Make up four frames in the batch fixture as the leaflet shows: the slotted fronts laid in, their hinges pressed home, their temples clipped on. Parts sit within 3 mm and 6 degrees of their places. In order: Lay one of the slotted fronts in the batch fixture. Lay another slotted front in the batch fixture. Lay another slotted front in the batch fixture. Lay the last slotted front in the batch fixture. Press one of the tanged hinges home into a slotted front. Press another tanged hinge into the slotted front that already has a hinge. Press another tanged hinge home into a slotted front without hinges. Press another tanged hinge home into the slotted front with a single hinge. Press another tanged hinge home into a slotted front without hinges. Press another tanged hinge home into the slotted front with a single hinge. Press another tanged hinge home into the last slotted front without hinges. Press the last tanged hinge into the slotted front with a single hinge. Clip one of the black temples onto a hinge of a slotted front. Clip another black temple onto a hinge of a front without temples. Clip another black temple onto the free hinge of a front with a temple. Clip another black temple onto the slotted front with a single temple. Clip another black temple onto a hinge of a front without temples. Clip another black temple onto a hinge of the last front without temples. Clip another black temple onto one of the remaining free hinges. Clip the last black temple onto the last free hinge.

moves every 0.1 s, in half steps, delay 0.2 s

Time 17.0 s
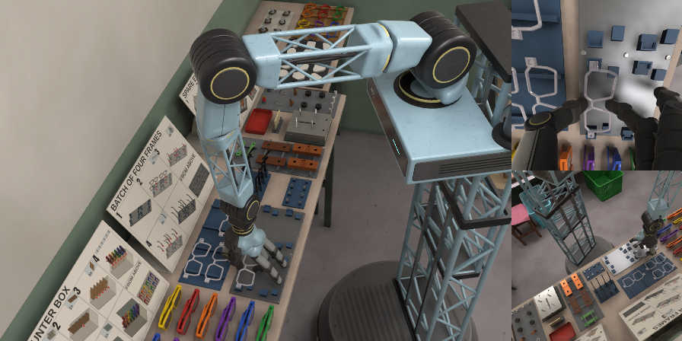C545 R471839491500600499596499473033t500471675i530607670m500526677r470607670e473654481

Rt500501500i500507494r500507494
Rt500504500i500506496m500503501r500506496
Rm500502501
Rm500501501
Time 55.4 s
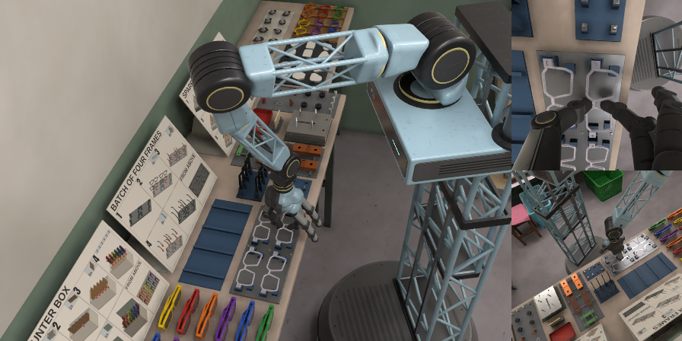C545 R500837527501600500596499472013t500480675i530601674m500516677r470601674e470664485

R500504500
R500504500
R502504499
R502504499
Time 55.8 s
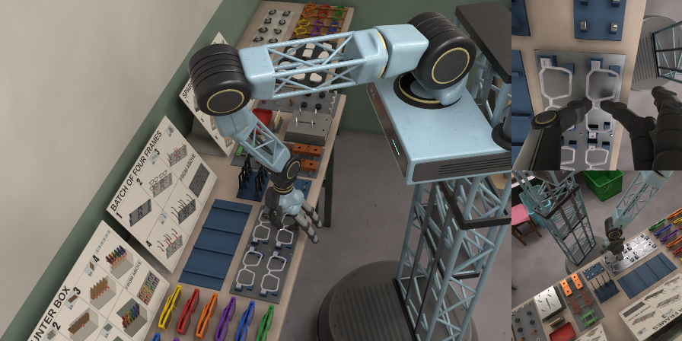C545 R500838527501600500596499472013t500480675i530601674m500516677r470601674e470665485

R500500500
hold
hold
hold
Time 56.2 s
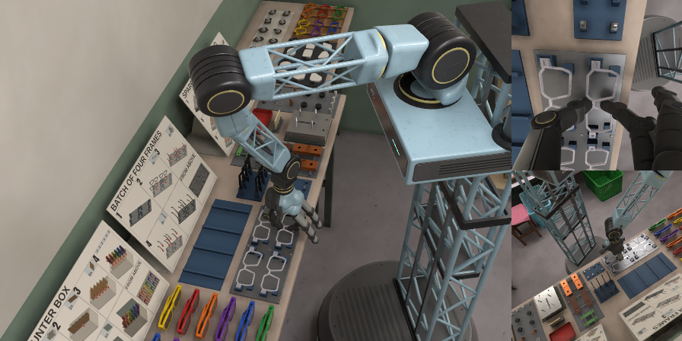C545 R500838527501600500596499472013t500480675i530601674m500516677r470601674e470666485

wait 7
Rt500503499i500499500m500496499r500499500
Rt500501500m500498500
Rt500499500i500501500m500501500r500501500
Ri500501500r500501500
Rt500499500m500501500
Rt500498500m500501500
Rt500496500m500503500
Rt500492500i500506496m500509500r500506496
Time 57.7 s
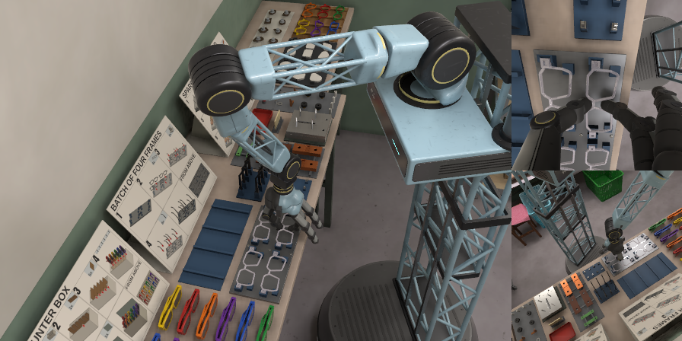C545 R500839527501600500596499472015t500479675i530602674m500517677r470602674e470666485

Rt500488500i500514491m500513500r500514491
Rt500488501i500515490m500513501r500515490
R500500500t500490501i500515489m500506501r500515489
Ri500511491m500500501r500511491
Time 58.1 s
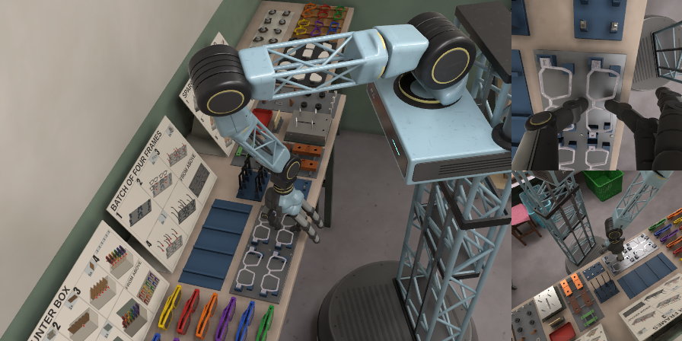C545 R500839527501600500596499472032t500471675i530610669m500526677r470610669e470666485

Ri500508493r500508493
Ri500505496r500505496
Rt500499500
Rt500501500
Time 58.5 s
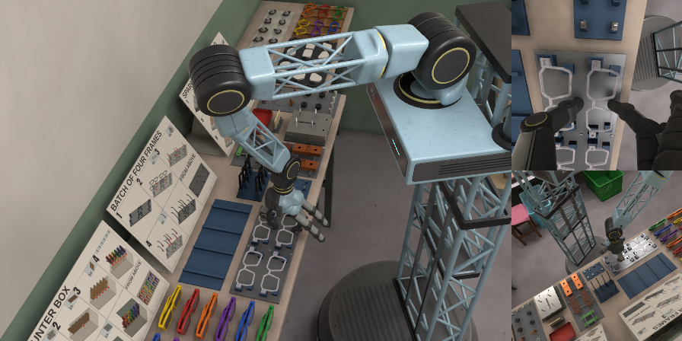C545 R500838527501600500596499472041t500465676i530623658m500529678r470623658e470666485

Rm500498500
Rt500504499i500497503m500493498r500497503
Rt500505499i500493506m500492498r500493506
Rt500506499i500493506r500493506
Rt500502500i500502498m500505501r500502498
Rt500501501m500507502
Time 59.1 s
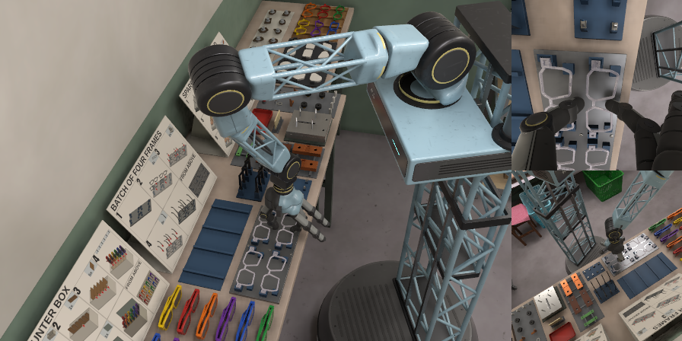C545 R500839527501600500596499472034t500467675i530622659m500524677r470622659e470666485

Rm500508502
Rm500503501
hold
Rm500501500
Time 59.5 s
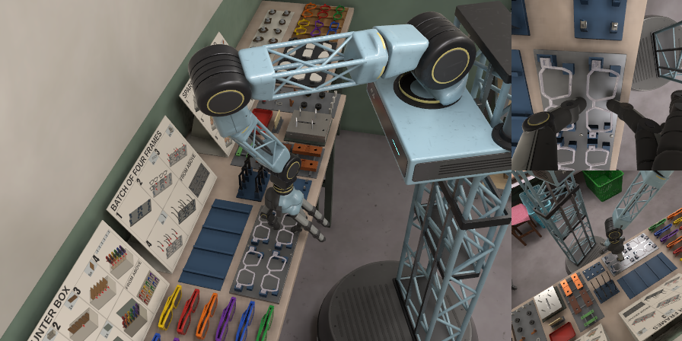C545 R500838527501600500596499472035t500470676i530624658m500528678r470624658e470666485

R500498500t500499500
R500490500
R500478503m500500499
R504464507498500501500m500499500
R506460516m500499500
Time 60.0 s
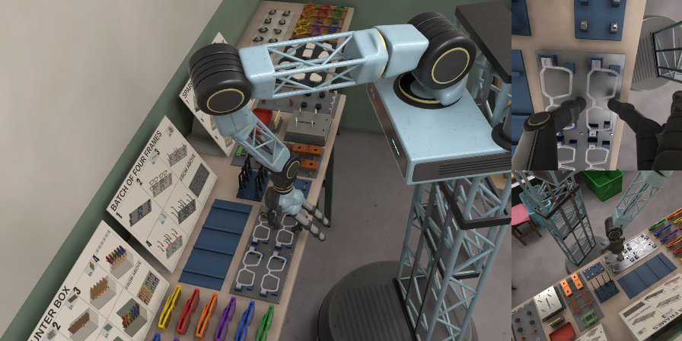C545 R500837527501600500596499472037t500469676i530624657m500530678r470624657e470665485

R511466525
R512474526
R513482524
R510490518
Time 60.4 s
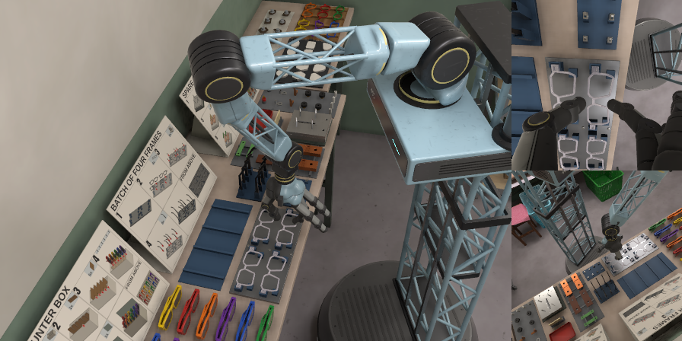C545 R502830531500600499596499472037t500469676i530624657m500529678r470624657e470659487

R504496510
hold
hold
hold
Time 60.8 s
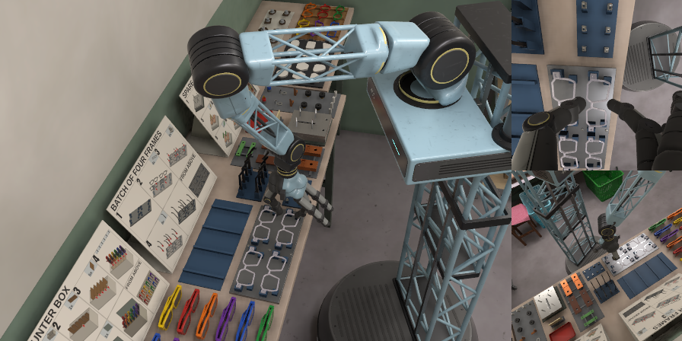C545 R503828534500600499596499472037t500469676i530624657m500529678r470624657e470657489

Rt500498501m500502501
Rt500489504m500515504
Rt500461506m500534505
Rt500450502m500553500
Rt500450497m500540499
Rt500466494m500527496
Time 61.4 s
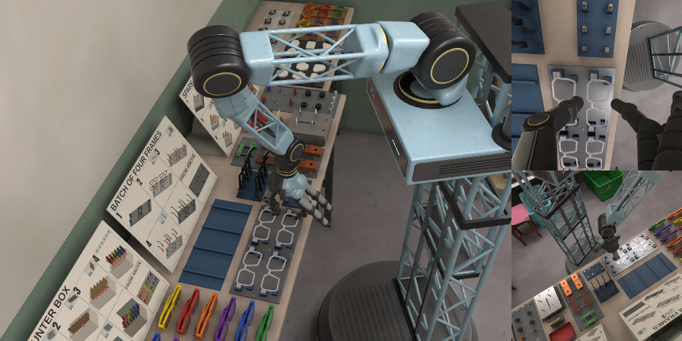C545 R503828534501600499596499472060t500459680i530624657m500542682r470624657e470657490

Rt500484496m500515496
Rt500492497
Rt500495498
R503500503t500500498m500499499
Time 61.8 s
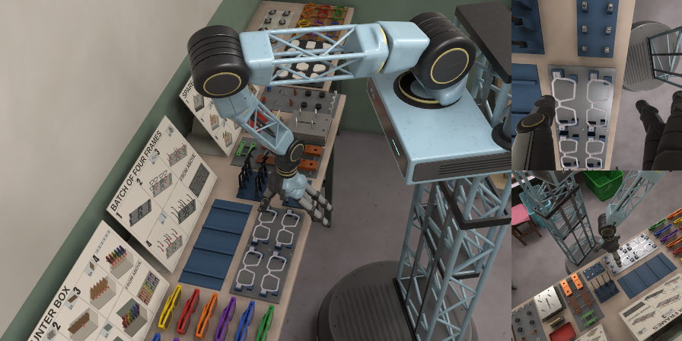C545 R503828534501600499596499472151t500411678i530624657m500585680r470624657e470657490

R504500507t500505499m500494500
R509498513t500510500m500490500
R511498519t500510499m500490499
R514498522t500510499m500490499
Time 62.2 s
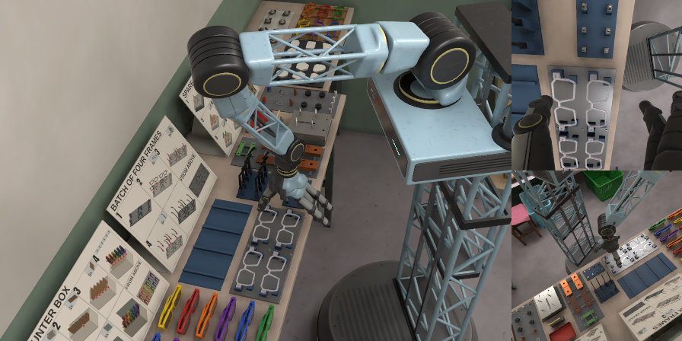C545 R503828534501600499596499472152t500411677i530624657m500587679r470624657e470658490

R513500524t500508499m500490499
R513502524t500507500m500490500
R511502525t500506500m500489500
R511500525501500502500t500507500m500489500
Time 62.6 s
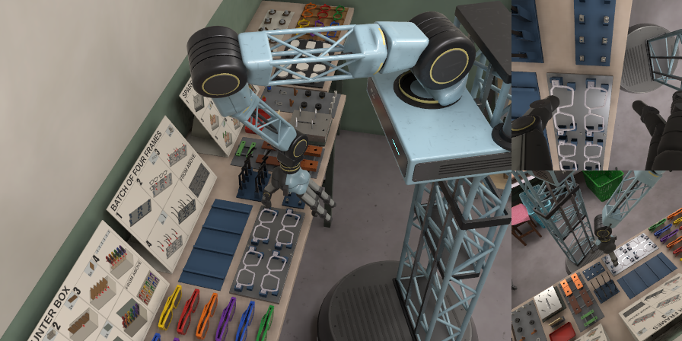C545 R506828538501600499596499472128t500422676i530624657m500574678r470624657e469659492

R511498528t500507500m500488500
R512500526t500508499m500488500
R512500526t500508499m500488500
R512500526t500509500m500488499e494506527
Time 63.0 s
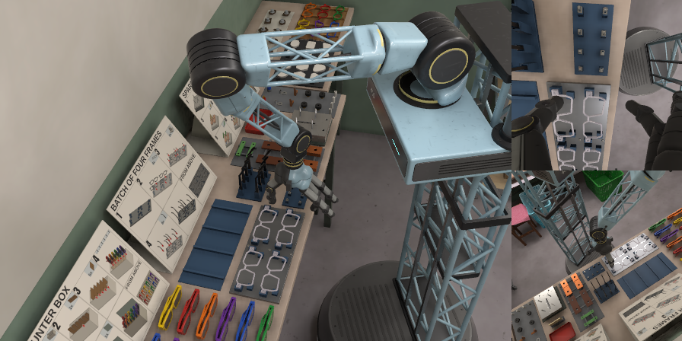C545 R508828543500600499596500472108t500430676i530624657m500561678r470624657e468662495

R513498524t500509500m500488493e494504524
R513498524t500509500m500488488
R510500523t500510500m500489484
R510504523502500499500t500510500m500490488
